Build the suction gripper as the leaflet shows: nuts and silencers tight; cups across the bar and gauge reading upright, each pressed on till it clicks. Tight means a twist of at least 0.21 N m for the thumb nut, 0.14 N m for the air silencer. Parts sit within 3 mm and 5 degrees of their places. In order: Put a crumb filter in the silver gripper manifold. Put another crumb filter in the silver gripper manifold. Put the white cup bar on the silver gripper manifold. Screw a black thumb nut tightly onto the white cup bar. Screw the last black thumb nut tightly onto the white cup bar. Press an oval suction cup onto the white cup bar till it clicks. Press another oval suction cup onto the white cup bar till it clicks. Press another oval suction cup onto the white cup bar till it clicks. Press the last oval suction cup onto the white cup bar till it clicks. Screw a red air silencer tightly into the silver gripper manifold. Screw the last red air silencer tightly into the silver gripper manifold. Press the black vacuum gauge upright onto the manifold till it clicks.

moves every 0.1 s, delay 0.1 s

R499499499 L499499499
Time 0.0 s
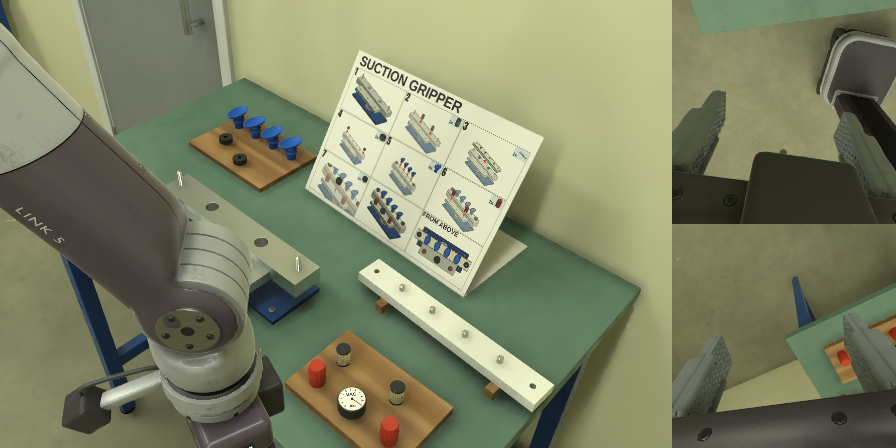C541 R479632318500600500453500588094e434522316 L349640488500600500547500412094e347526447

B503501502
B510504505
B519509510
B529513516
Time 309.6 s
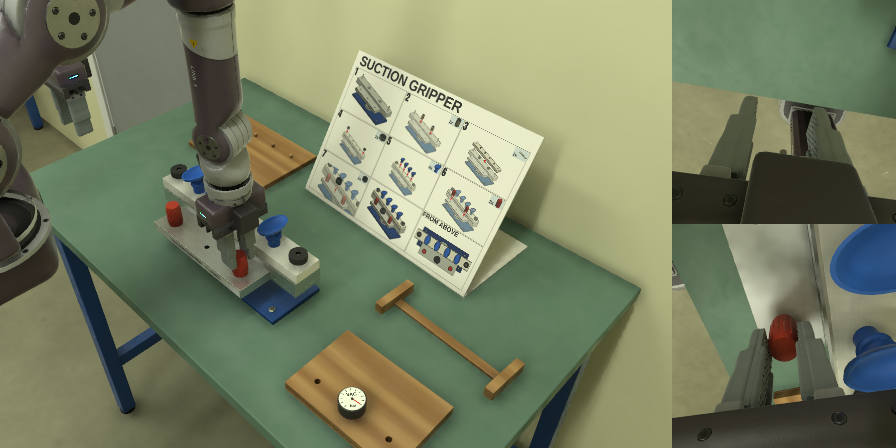C541 R461681435500600500580500561024e456554428 L383660499500600500572500430045e372536482

R500499498500549500500e500500500
R500499498500548499500
R500499498500541500500e499500499
R499499498500531500500e500500500
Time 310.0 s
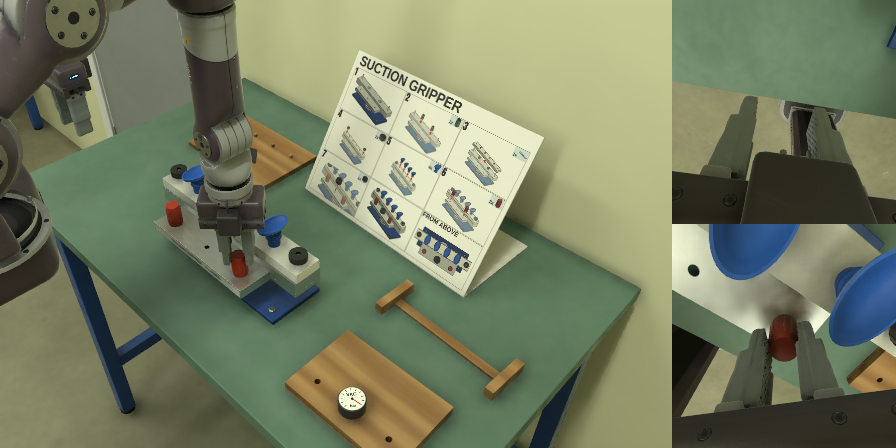C541 R461681435500600500600500491024e456554428 L383660499500600500572500430045e372536482

R499499498500517500500e485505481
R499499498500506500500e485505481
Re487504484
Re489504486
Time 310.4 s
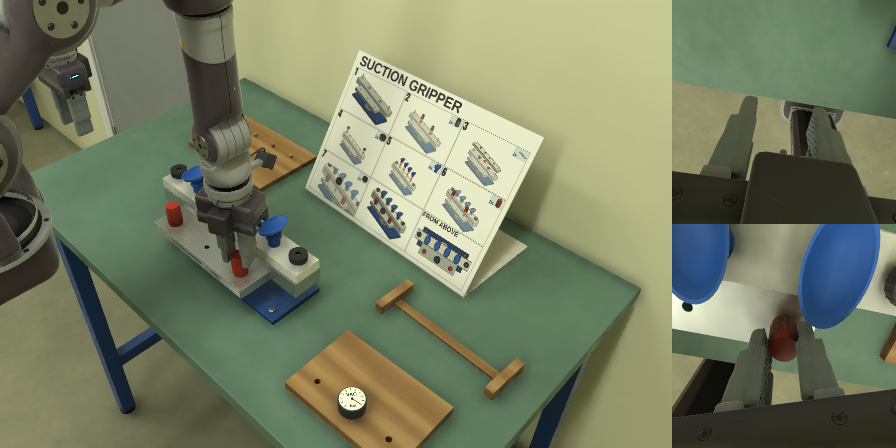C541 R461681435501600501593500463024e455554426 L383660499500600500572500430045e372536482

hold
hold
R499499498499502501515
R499499498499502501507
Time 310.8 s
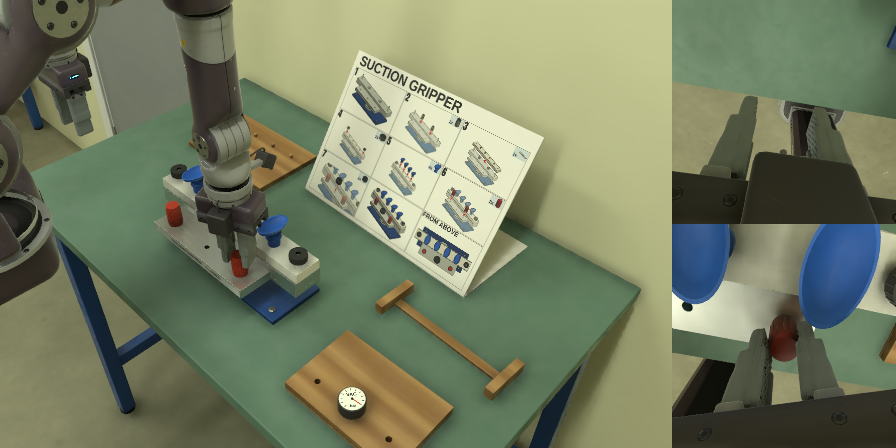C541 R461681435501600501593500463024e455554426 L383660499500600500572500430045e372536482

hold
R499500498500499499496
hold
R499496499500500500496
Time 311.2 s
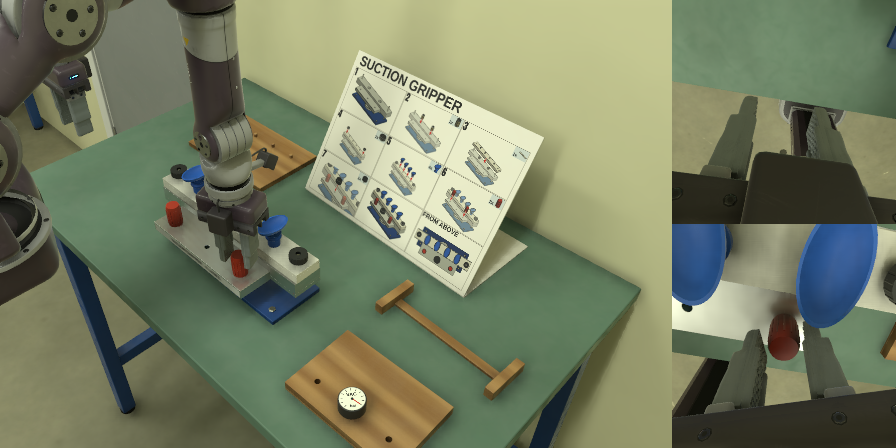C541 R461681435500600500592500462035e456554427 L383660499500600500572500430045e372536482

R498493499
R499490500
R500488500500498500500
R499492498500487500500
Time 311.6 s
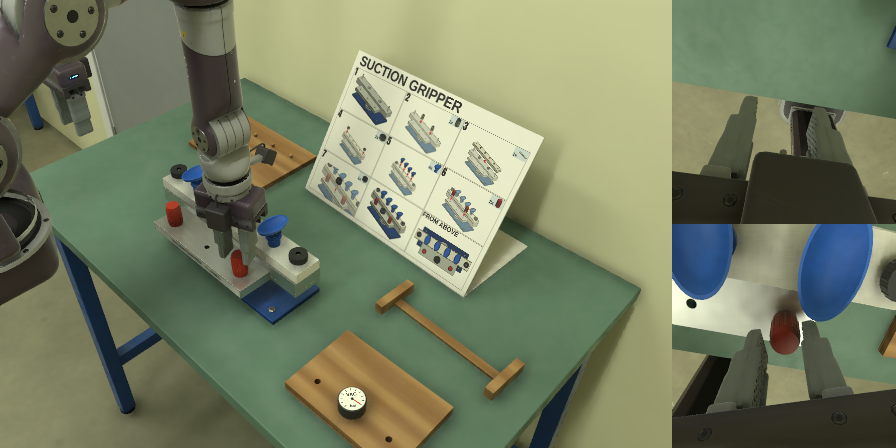C541 R461678435500600500592500462031e456551428 L383660499500600500572500430045e372536482

R499497498500473500500
R499500498500460500500
R499500498500451500500
R499500498500448500500
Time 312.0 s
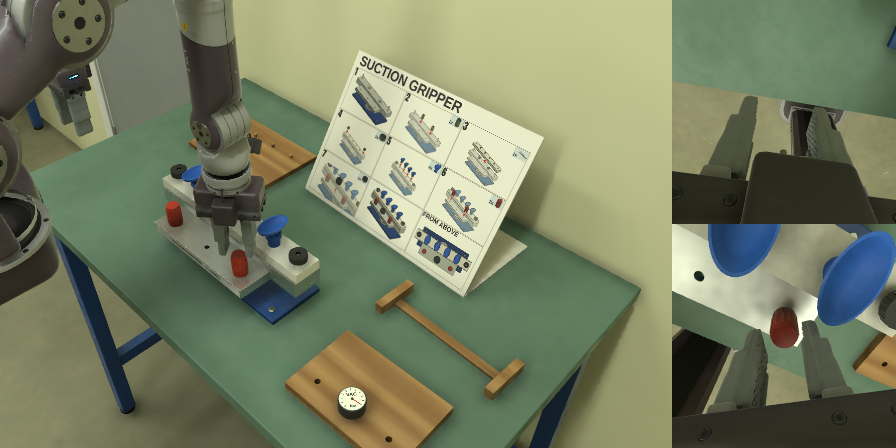C541 R461676435500600500600500498031e456549427 L383660499500600500572500430045e372536482

R499500498500447500500
R499500499500447500500
R499499499500447500500
R499499498500447500500
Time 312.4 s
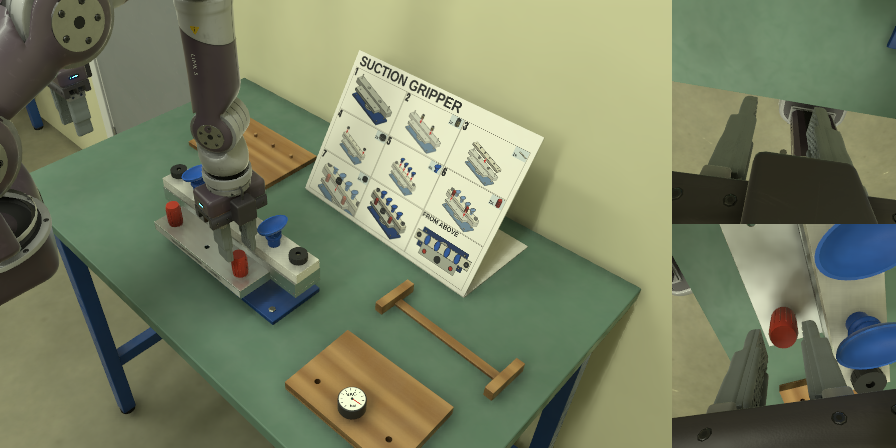C541 R461676435500600500571500571031e456549428 L383660499500600500572500430045e372536482

R500500498500448500500
R500500498500448500500
R499500498500448500500
R499500499500448500500
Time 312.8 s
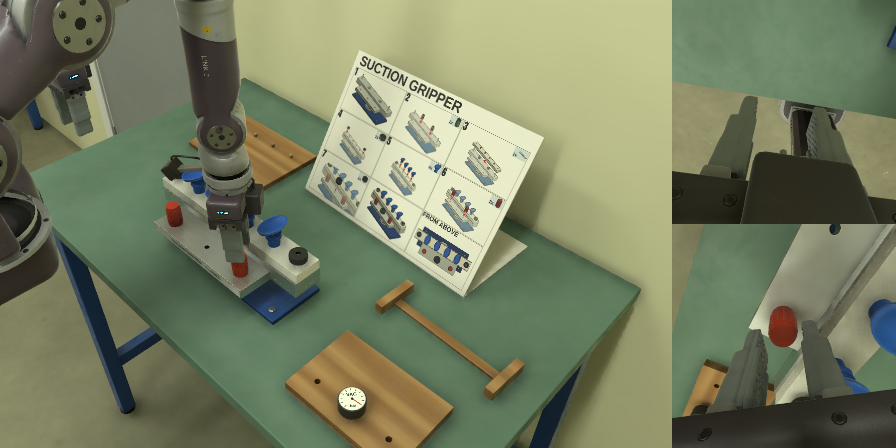C541 R461676435500600500498500600031e456549427 L383660499500600500572500430045e372536482

R499500499500448499500
R499500498500447499500
R498500498500447500500
R499500498500448500500
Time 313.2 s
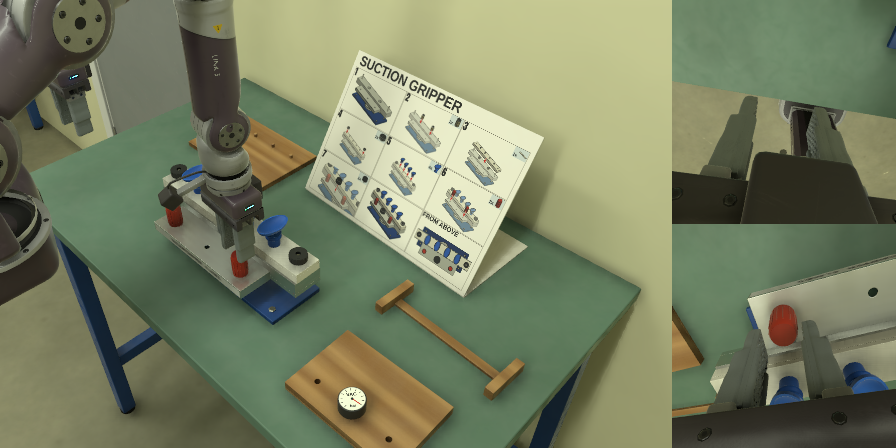C541 R462676435500600500427500568031e456550428 L383660499500600500572500430045e372536482

R499499498500448500500
R499499498500447500500
R499499499500448500500
R500499500500448500500
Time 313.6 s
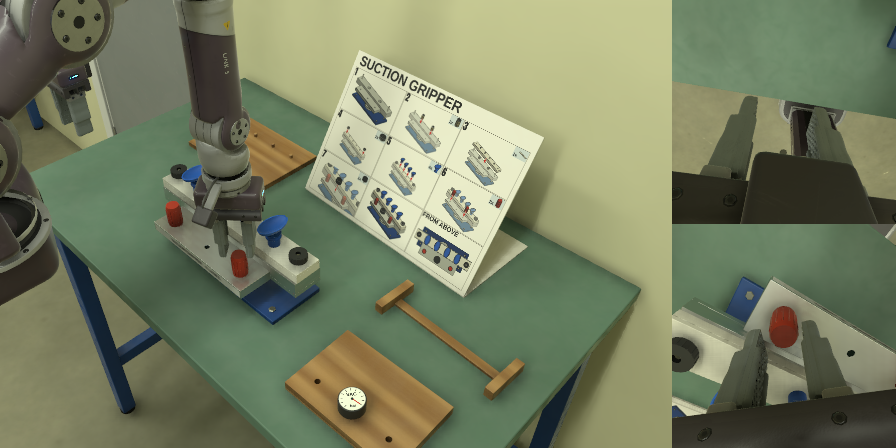C541 R462676435500600500401500485031e456550427 L383660499500600500572500430045e372536482

R500499500500447500500
R500499499500447500500
R500499499500448500500
R500499499500448500500
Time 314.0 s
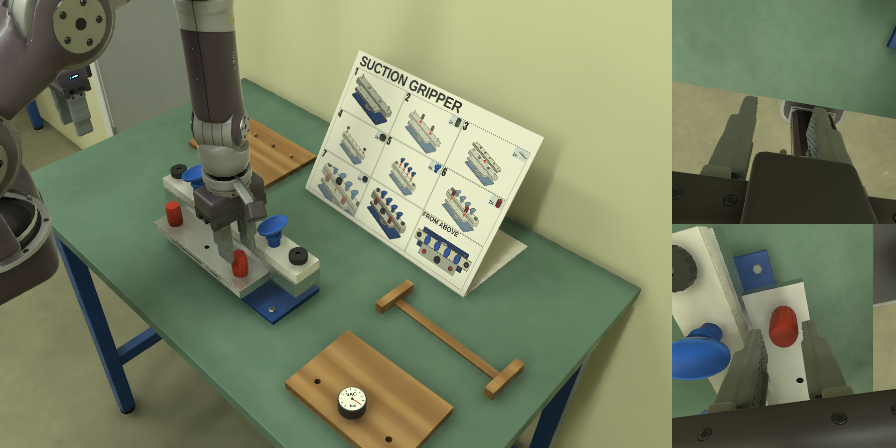C541 R462676435500600500434500424031e456550427 L383660499500600500572500430045e372536482

R500500499500448500500
R499499499500447500500
R499499499500449500500
R500499499500457500500
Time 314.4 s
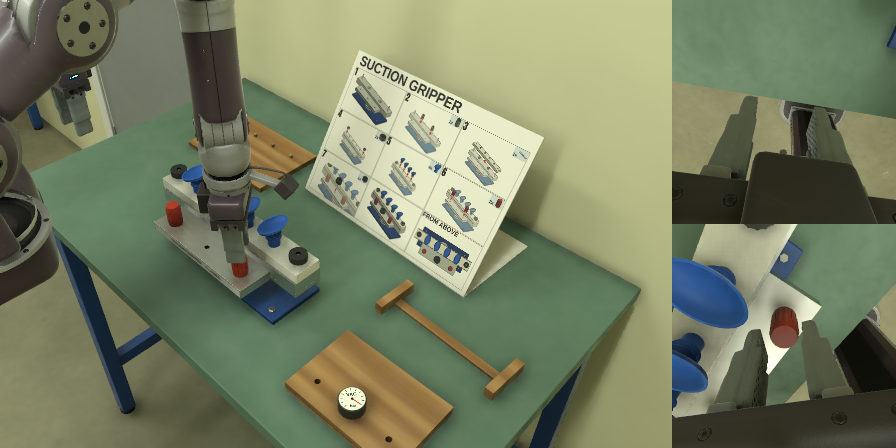C541 R462676435500600500509500400031e456550428 L383660499500600500572500430045e372536482

R500500499500467500500
R500505499500481500500
R499510499
R499510498
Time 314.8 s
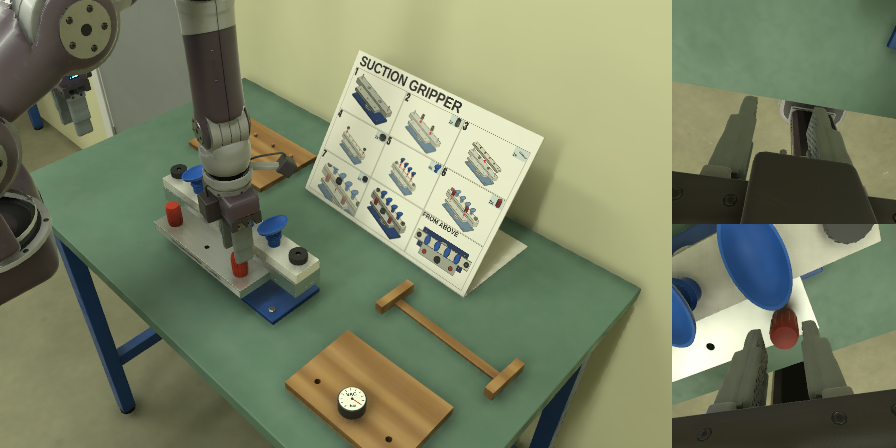C541 R462677435500600500556500417031e456550428 L383660499500600500572500430045e372536482

R499507499
R499503499
hold
hold
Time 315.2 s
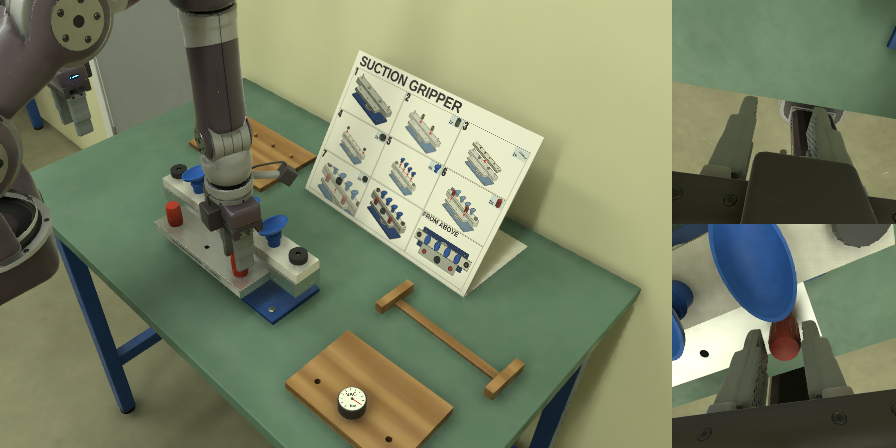C541 R462680435500600500556500417031e456554428 L383660499500600500572500430045e372536482

hold
R499500498501500500496
hold
R499499498500500500496
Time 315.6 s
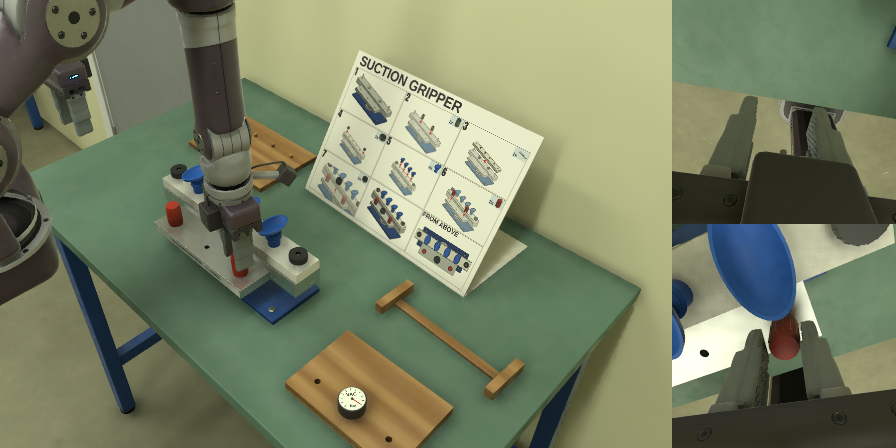C541 R462681435500600500556500417027e456554427 L383660499500600500572500430045e372536482

hold
R499499499500500500496
hold
R499499499500500500496
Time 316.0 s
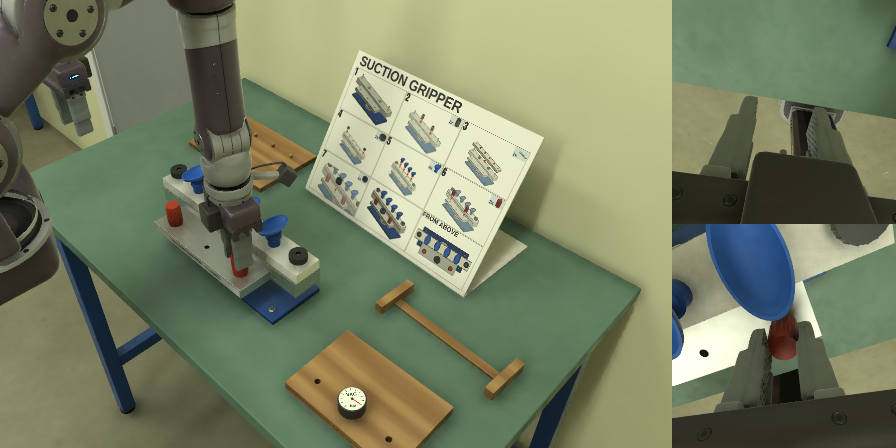C541 R462681435500600500556500417024e456554427 L383660499500600500572500430045e372536482

hold
R499499499500500500505
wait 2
R499499499500512499500
R499499499500526499500
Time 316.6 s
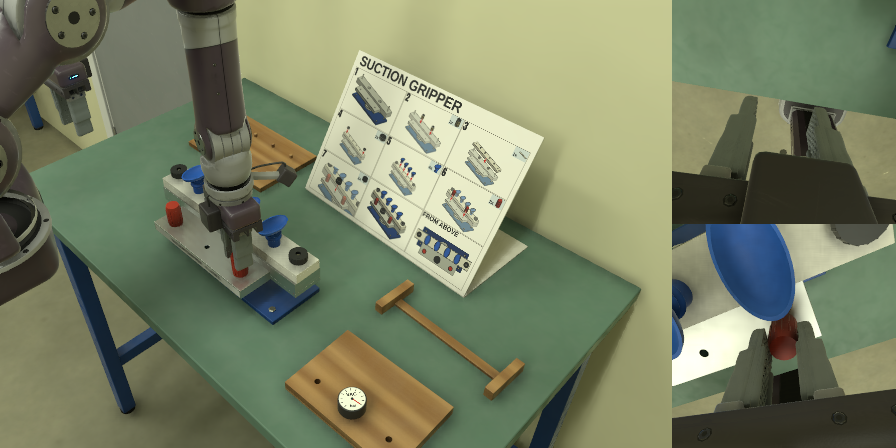C541 R462681435500600500554500416024e456554427 L383660499500600500572500430045e372536482

R499499499500538500500
R500499499500546500500
R500499499500549500500
R500499499500550500500
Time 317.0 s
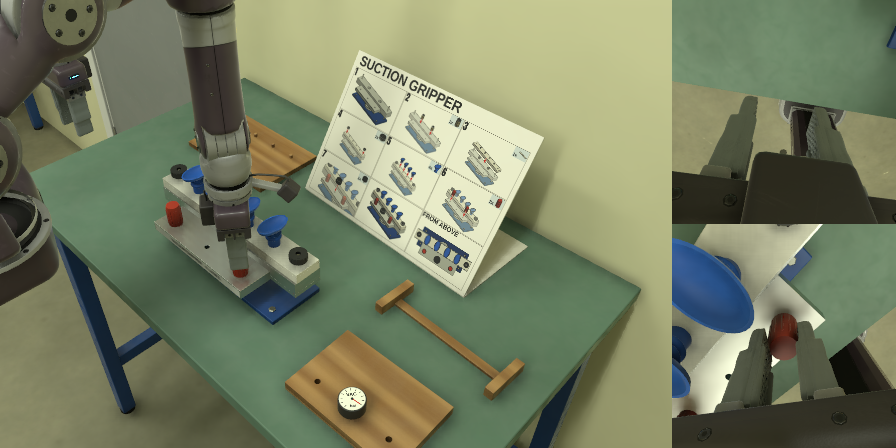C541 R462681435500600500497500400024e456554427 L383660499500600500572500430045e372536482

R500499499500550500500
R500499499500549500500
R500499499500549500500
R500500499500550500500
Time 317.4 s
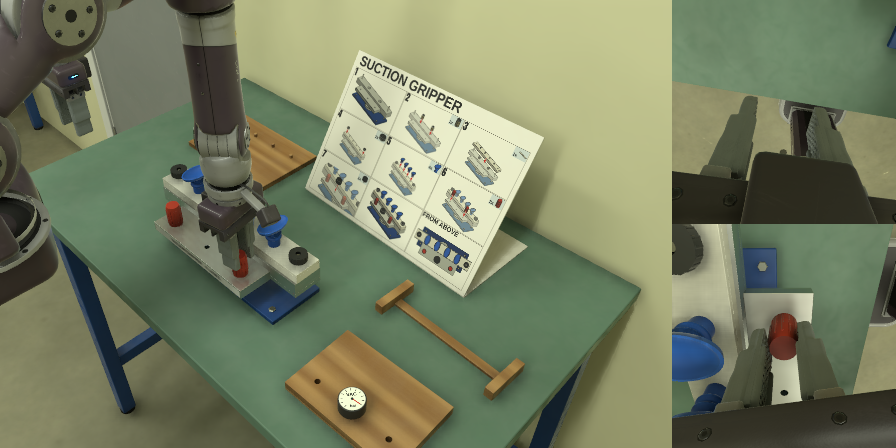C541 R462681435500600500437500422024e456554428 L383660499500600500572500430045e372536482

R500499499500550500500
R500499499500550500500
R500499499500550500500
R500499499500549500500
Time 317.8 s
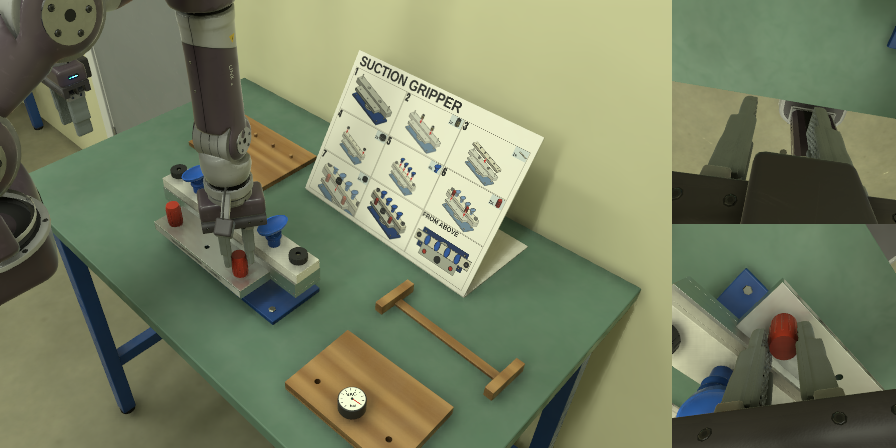C541 R462681435500600500401500486024e456554428 L383660499500600500572500430045e372536482

R500499499500549500500
R500499500500550500500
R500499499500550500500
R500499499500549500500
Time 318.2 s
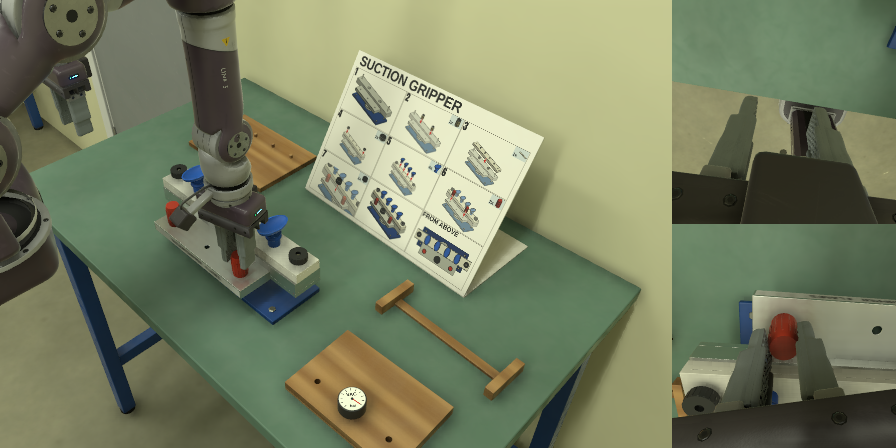C541 R461681434500600500418500558024e456554428 L383660499500600500572500430045e372536482

R500499499500549499500
R500499499500549499500
R500499500500549500500
R500499500501549500500
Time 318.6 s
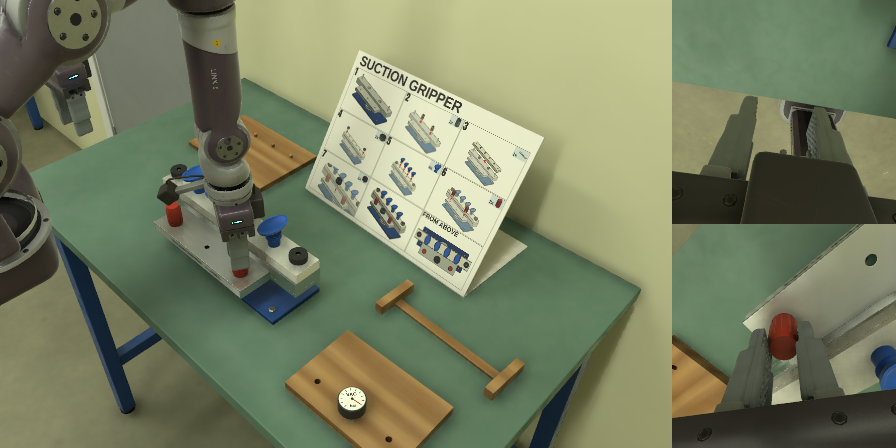C541 R461681435500600500480500598024e456554428 L383660499500600500572500430045e372536482

R500499500501549500500e498501498
R500499500500549500500e499500499
R500500500500549500500e500500500
R500500500500549500500e500501500
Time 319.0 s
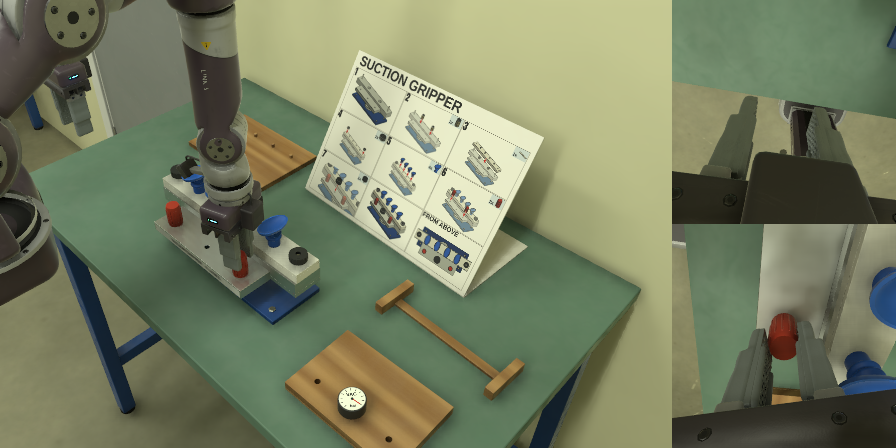C541 R461681435500600500552500585024e456554428 L383660499500600500572500430045e372536482

R500499500500549500500e499501499
R500499499500549500500e499500499
R499499500500549500500e499500499
R500499500500548500500e499500500
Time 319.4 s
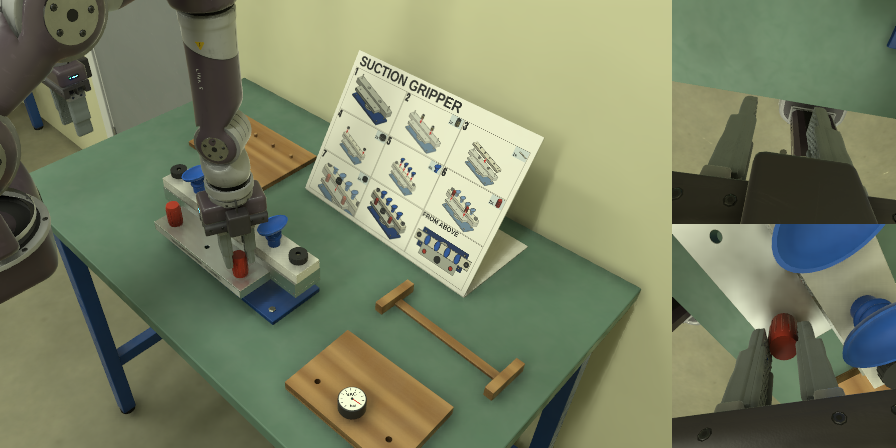C541 R461681435500600500596500527024e456554428 L383660499500600500572500430045e372536482

R499499500500541500500
R499499500500531500500
R499499500500517500500
hold
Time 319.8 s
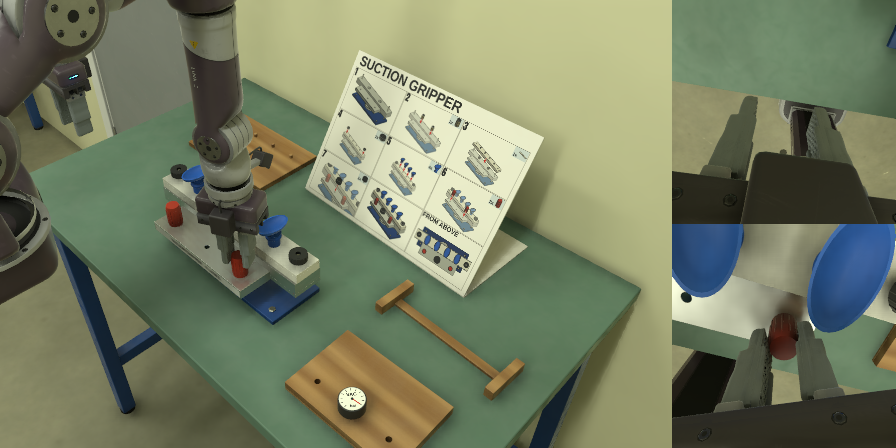C541 R461681435500600500594500467024e456554428 L383660499500600500572500430045e372536482

hold
R499499500501500499514
R499499500501499500507
R499499499500499500500
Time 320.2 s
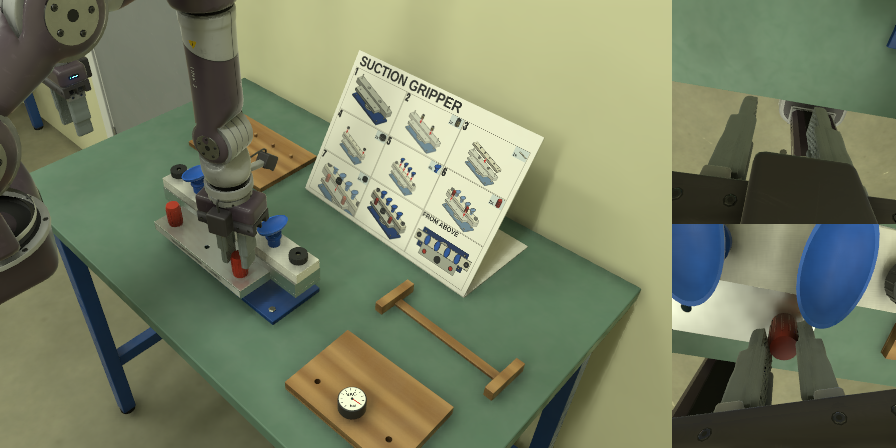C541 R461681435500600500592500461032e456554428 L383660499500600500572500430045e372536482

hold
hold
R499496498
R499492498
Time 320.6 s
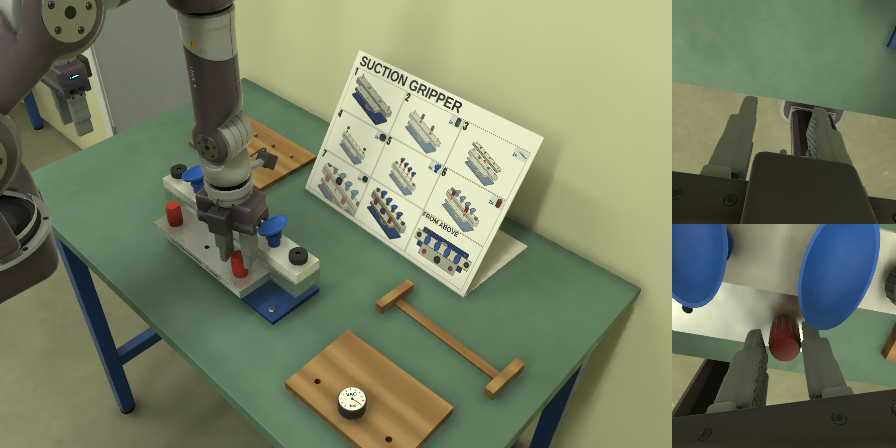C541 R461681436500600500592500461031e456554428 L383660499500600500572500430045e372536482

R499489498
R499488498500497500500
R499492498500486500500
R499497499500473500500
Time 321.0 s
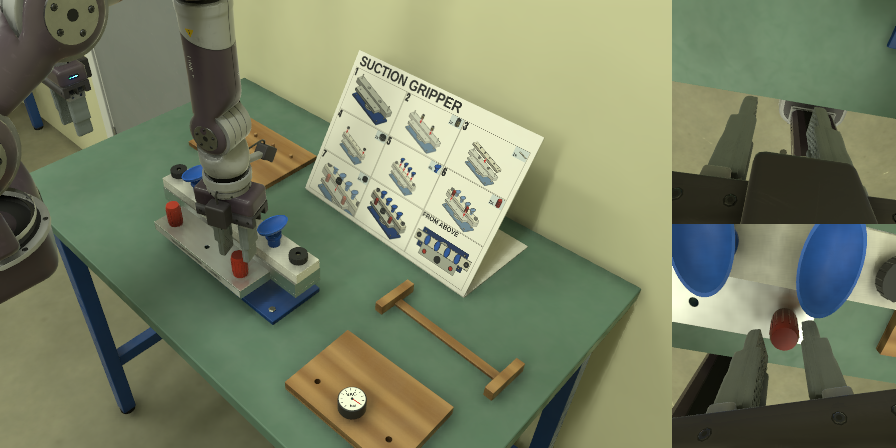C541 R461676435500600500593500463031e455550427 L383660499500600500572500430045e372536482

R499500499500461500500
R499500498500452500500
R500500498500448500500
R500500498500447500500
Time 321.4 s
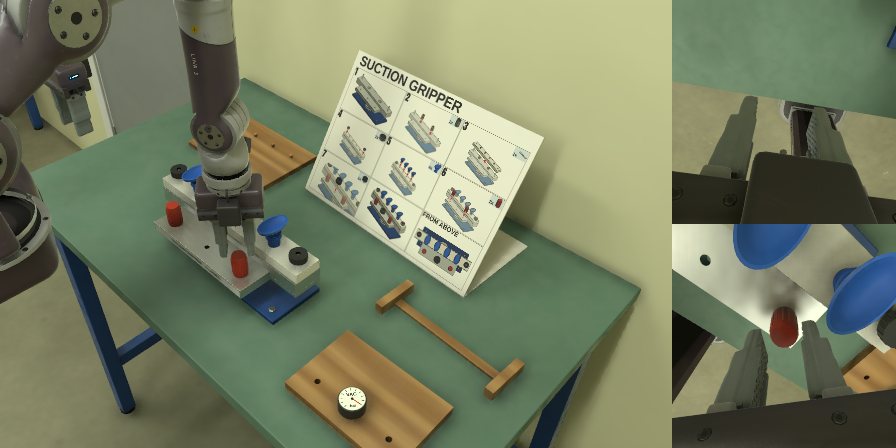C541 R461676435500600500598500517031e456549427 L383660499500600500572500430045e372536482

R499500498500447500500
R499499499500447500500
R499499499500447500500
R499500498500448500500
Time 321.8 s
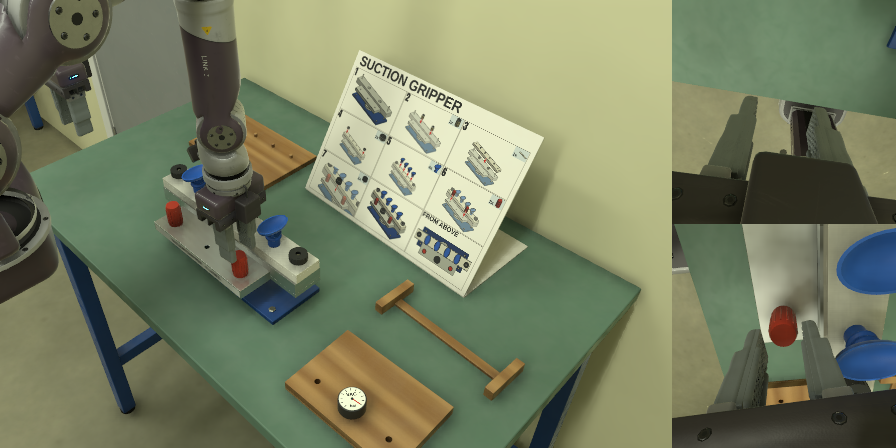C541 R461676435500600500555500583031e456549427 L383660499500600500572500430045e372536482

R499500498500448500500
R499500499500448500500
R499500499500447500500
R499500499500447500500
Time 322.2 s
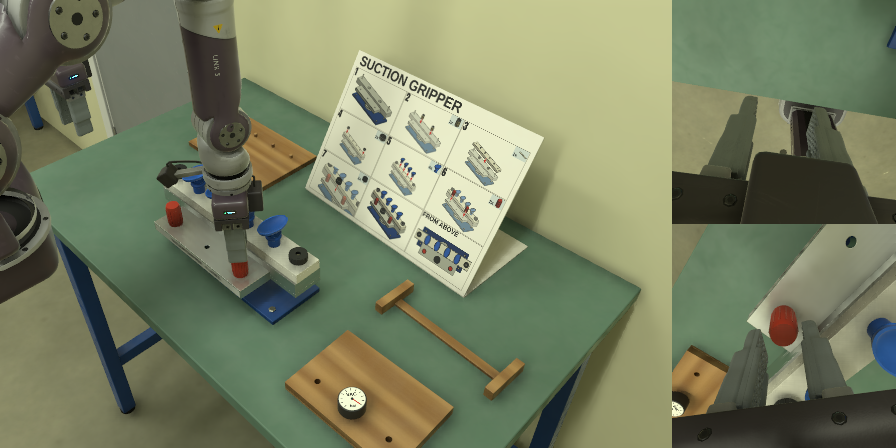C541 R461676435500600500479500598031e456549427 L383660499500600500572500430045e372536482

R500499499500448499500
R500499498500448499500
R499499498500447500500
R499500499500447500500
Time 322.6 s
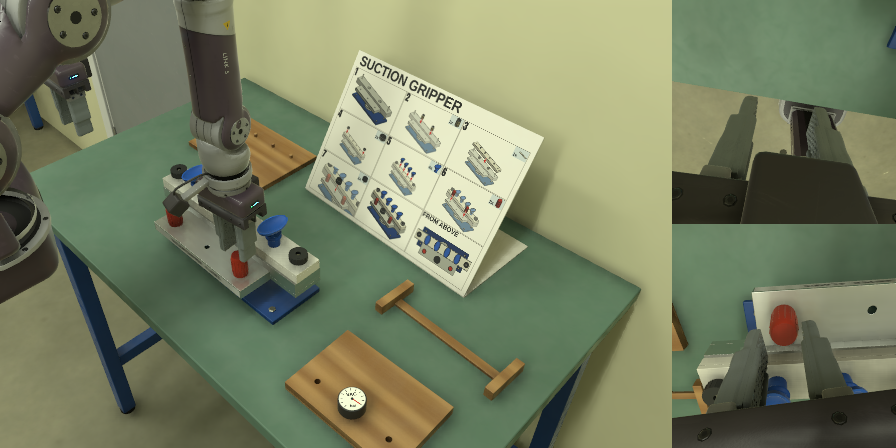C541 R462676435500600500415500553031e456549427 L383660499500600500572500430045e372536482

R500500500500448500500
R500499499500448500500
R499499499500447500500
R499499499500447499500
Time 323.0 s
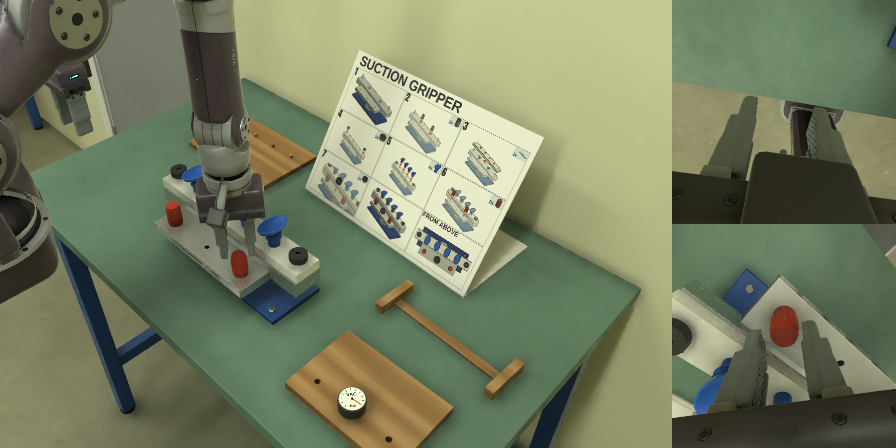C541 R462676435500600500403500475031e456550427 L383660499500600500572500430045e372536482

R499499499500448499500
R499499499500448500500
R500499499500447500500
R500500498500447500500
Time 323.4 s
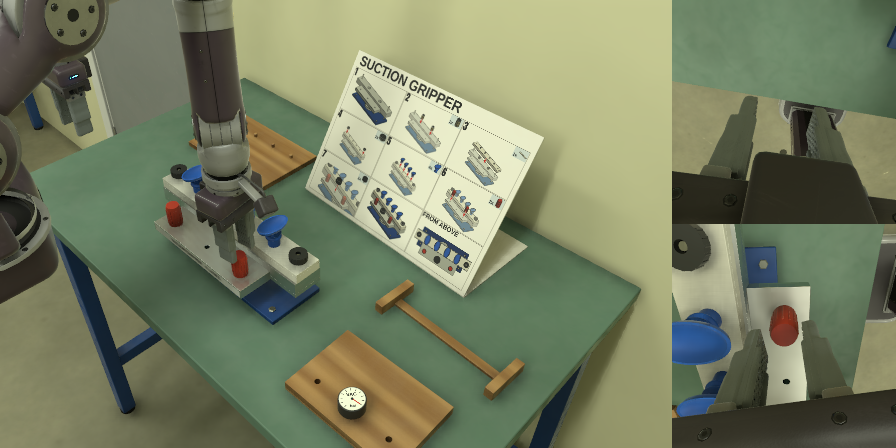C541 R462676435500600500450500413031e455550427 L383660499500600500572500430045e372536482

R500499499500448500500
R499499499500449500500
R499499499500456500500
R500501499500467500500
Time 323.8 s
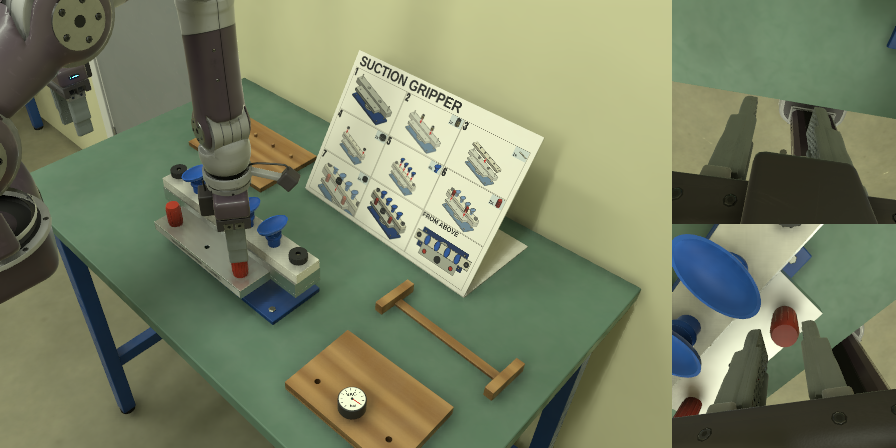C541 R462676435500600500528500404031e456549428 L383660499500600500572500430045e372536482

R500506500500482500500
R500511499
R500510498
R499507499501501499500
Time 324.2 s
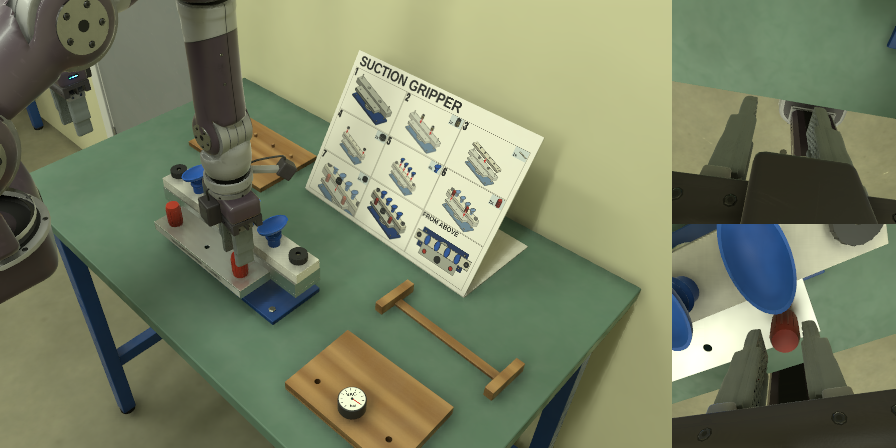C541 R462679435499600499557500418031e457552428 L383660499500600500572500430045e372536482

R499503499
hold
hold
hold
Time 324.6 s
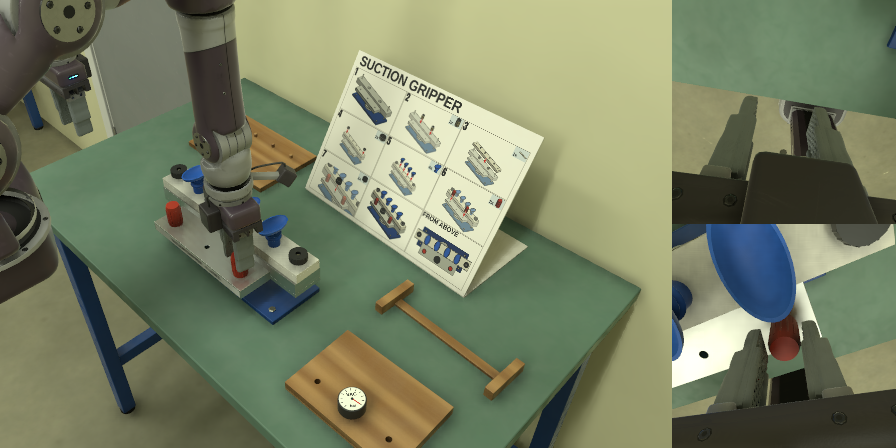C541 R462681435500600500556500417031e456554427 L383660499500600500572500430045e372536482

R499500499500500500496
hold
R499499498500500500496
hold
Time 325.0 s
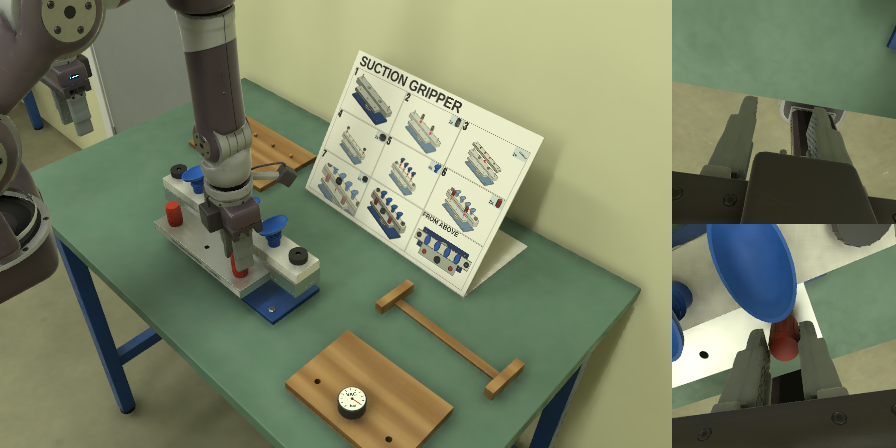C541 R462681435500600500556500417027e456554428 L383660499500600500572500430045e372536482

R499499499500500500496
hold
R499499499501500500496
hold
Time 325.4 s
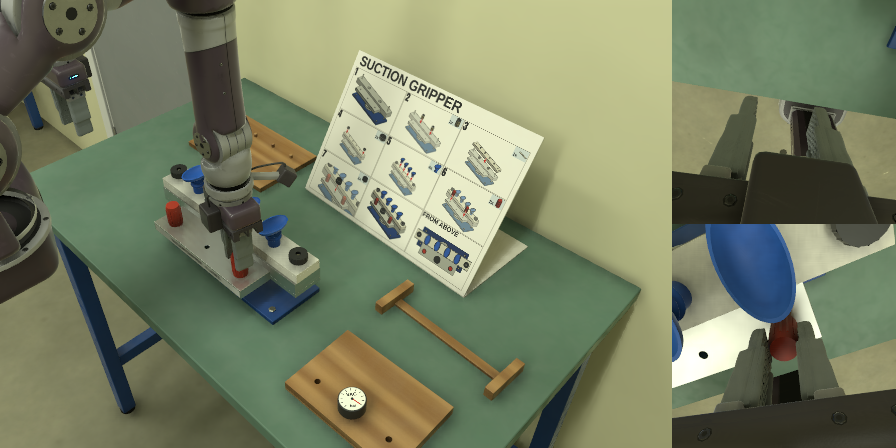C541 R462681435500600500556500417024e456554428 L383660499500600500572500430045e372536482

R499499499500500500500
R499499499500500500505
hold
hold
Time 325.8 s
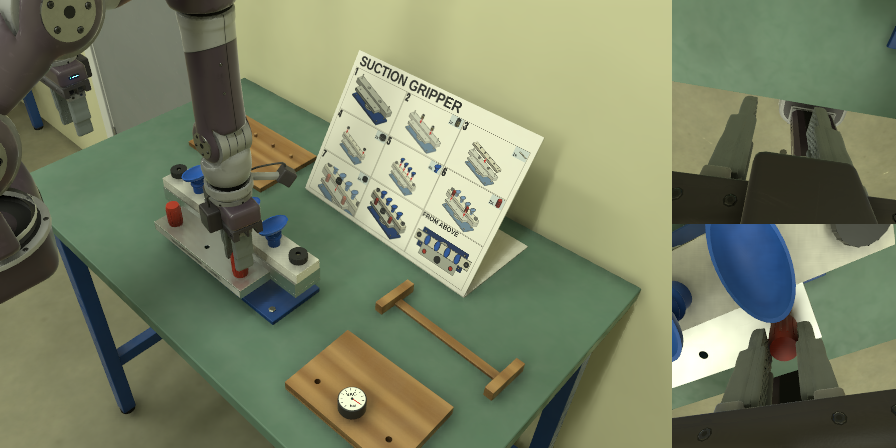C541 R462681435500600500556500417024e456554427 L383660499500600500572500430045e372536482

R499499499500512500500
R499499499500526500500
R499499499500538500500
R499499499500546500500
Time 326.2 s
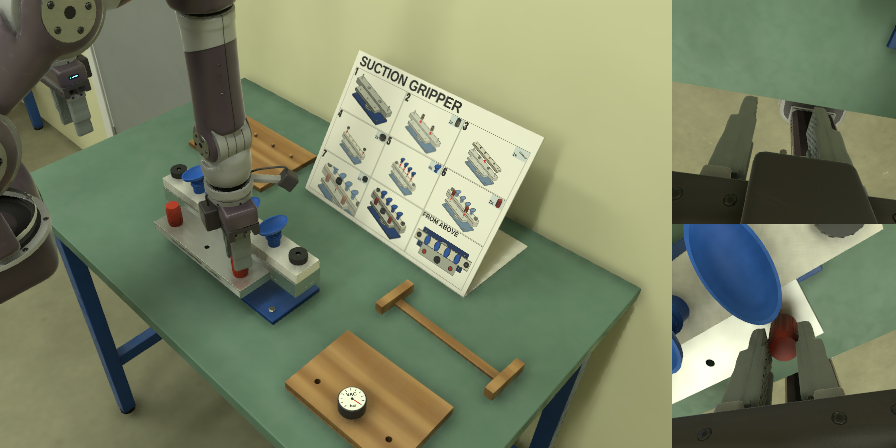C541 R462681435500600500540500408024e456554428 L383660499500600500572500430045e372536482

R499499499500549500500
R499499499500549500500
R499499499501549500500
R499499500501550500500
